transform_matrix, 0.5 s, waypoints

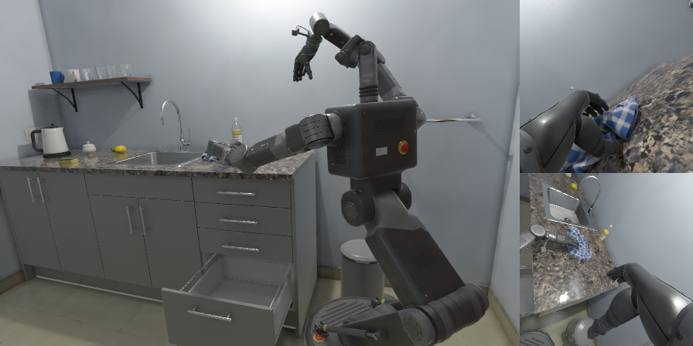R 367 48 1322, 0 0 -100, 100 0 0, 96, tips 15 -12 123, 21 106 124, 4 106 125, -13 107 122, -28 104 102. L 720 235 949, 41 -52 -74, -46 59 -67, 62, tips 15 -8 124, 21 -85 126, 4 -85 125, -13 -86 122, -28 -88 109. Camera -811 829 1250, 88 -41 -24, -43 -90 -6
right matrix: 0.000 1.000 -0.001 0.367 1.000 0.000 -0.003 0.048 -0.003 -0.001 -1.000 1.322; gripper: 0.096; thumb: 0.015 -0.012 0.123; index: 0.021 0.106 0.124; middle: 0.004 0.106 0.125; ring: -0.013 0.107 0.122; little: -0.028 0.104 0.102
left matrix: -0.787 -0.458 0.413 0.720 -0.616 0.587 -0.525 0.235 -0.002 -0.668 -0.745 0.949; gripper: 0.062; thumb: 0.015 -0.008 0.124; index: 0.021 -0.085 0.126; middle: 0.004 -0.085 0.125; ring: -0.013 -0.086 0.122; little: -0.028 -0.088 0.109

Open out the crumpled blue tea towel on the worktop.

right matrix: 0.000 1.000 0.000 0.367 1.000 0.000 -0.003 0.048 -0.003 0.000 -1.000 1.322
left matrix: -0.787 -0.458 0.413 0.722 -0.617 0.587 -0.524 0.203 -0.002 -0.667 -0.745 0.949; gripper: 0.063; index: 0.021 -0.085 0.125; ring: -0.012 -0.086 0.122
